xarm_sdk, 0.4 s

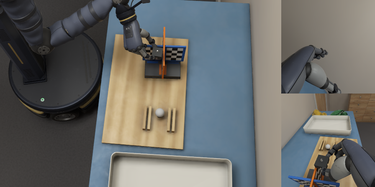R 483 -372 189, 60 -21 -77, -34 -94 -2, 17, tips 15 24 124, 17 68 125, 6 45 63, -10 43 56, -22 42 51. L 553 89 354, 46 -88 11, -88 -46 3, 96, tips 15 12 123, 21 -106 124, 4 -106 125, -13 -107 122, -28 -104 102. Camera 369 -984 1375, 4 36 -93, 99 -15 -2
right.set_servo_cartesian([483.5, -372.5, 188.9, -178.8, -39.3, -20.8])
right.set_gripper_position(154)
right.move_thumb(15.0, 24.1, 124.3)
right.move_index(16.5, 68.3, 125.4)
right.move_middle(6.5, 44.8, 63.1)
right.move_ring(-10.2, 43.3, 55.6)
right.move_little(-22.1, 41.6, 51.0)
left.set_servo_cartesian([552.9, 89.0, 354.4, 13.3, -83.7, 104.5])
left.set_gripper_position(850)
left.move_thumb(15.0, 12.0, 123.1)
left.move_index(21.1, -105.6, 124.2)
left.move_middle(4.0, -106.2, 125.3)
left.move_ring(-12.6, -106.9, 121.5)
left.move_little(-28.1, -104.4, 102.2)

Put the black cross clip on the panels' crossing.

right.set_servo_cartesian([517.0, -334.2, 177.3, -178.6, -39.5, -13.5])
right.set_gripper_position(20)
right.move_thumb(20.0, 59.1, 110.3)
right.move_index(21.1, 34.9, 110.5)
right.move_middle(6.5, 44.9, 63.0)
right.move_ring(-10.3, 43.6, 55.3)
right.move_little(-21.7, 41.7, 51.2)
left.set_servo_cartesian([553.0, 89.1, 354.7, 13.1, -83.7, 104.7])
